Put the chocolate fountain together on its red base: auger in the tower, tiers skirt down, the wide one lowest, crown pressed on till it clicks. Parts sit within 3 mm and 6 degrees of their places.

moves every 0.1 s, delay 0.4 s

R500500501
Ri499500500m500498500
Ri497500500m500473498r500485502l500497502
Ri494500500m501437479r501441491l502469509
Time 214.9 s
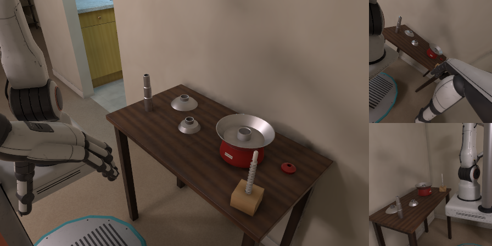C534 R437606349500600500573500568136t521485675i530648677m506649678r482650673l460647646e393509418

Ri493500499m502424446r502417458l509424494
Rm503447440r503432425l510415454
Rm502479459r502471436l506448436
Rm501496485r501495468l501487452
Rm500499492r501500493l500502483
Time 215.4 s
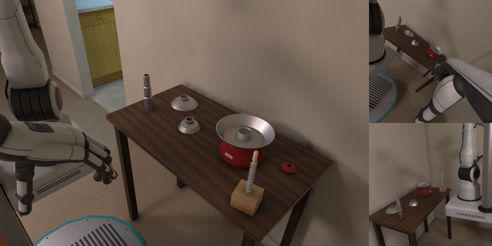C534 R437606350500600500573500568126t521485675i526648677m506614673r482624674l461637651e393509418

Ri500501500m500500494r501500497l501502492
R504500505500499500500t500506501i500496500m500500495
R510500512500497500500t500511501i500490500
R517501522500494500500t500514501i500488500
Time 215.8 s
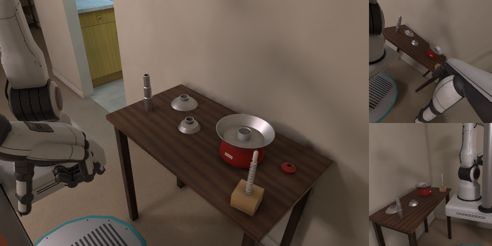C534 R437606349500600500573500568097t521484675i522643678m509562612r485557596l469553592e393509418

R524502532500492500500t500513500i500489500
R528502540500490500500t500512500i500488500
R529500546500490500500t500513500i500489500
R528500549500490499500t500513500i500489500
